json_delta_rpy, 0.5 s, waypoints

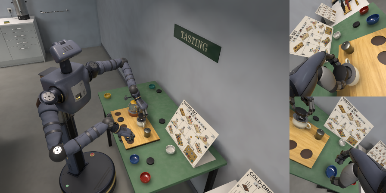R 503 -66 174, 0 0 -100, 77 64 0, 44, tips 15 17 124, 24 76 125, 6 76 125, -10 40 66, -21 39 59. L 466 275 124, 0 0 -100, -93 36 0, 48, tips 15 -14 124, 24 -76 126, 6 -77 125, -10 -42 56, -22 -41 51. Base. Camera 994 -901 1186, -32 76 -56, 92 39 0

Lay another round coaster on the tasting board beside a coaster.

{"right": {"position": {"x": -0.3, "y": -0.7, "z": -0.4}, "thumb": {"thumb_x": 0.0, "thumb_y": 0.1, "thumb_z": 0.0}, "index": {"index_x": -0.1, "index_y": -0.2, "index_z": 0.0}, "middle": {"middle_x": 0.0, "middle_y": 0.1, "middle_z": 0.0}, "ring": {"ring_x": 0.0, "ring_y": 0.1, "ring_z": -0.2}, "little": {"little_x": 0.2, "little_y": 0.0, "little_z": 0.0}}, "left": {"position": {"x": -94.4, "y": -74.1, "z": -23.1}, "rotation": {"roll": -0.1, "pitch": 0.2, "yaw": -7.5}, "grip": 0.35, "thumb": {"thumb_x": 1.2, "thumb_y": -19.1, "thumb_z": -3.0}, "index": {"index_x": -1.2, "index_y": 10.2, "index_z": -1.5}, "middle": {"middle_x": 0.0, "middle_y": 10.2, "middle_z": -2.3}, "ring": {"ring_x": -0.5, "ring_y": 0.5, "ring_z": 0.5}, "little": {"little_x": 0.4, "little_y": -0.1, "little_z": 0.3}}, "base": {"forward": -0.2, "left": 0.0, "turn_left": 0.0}}
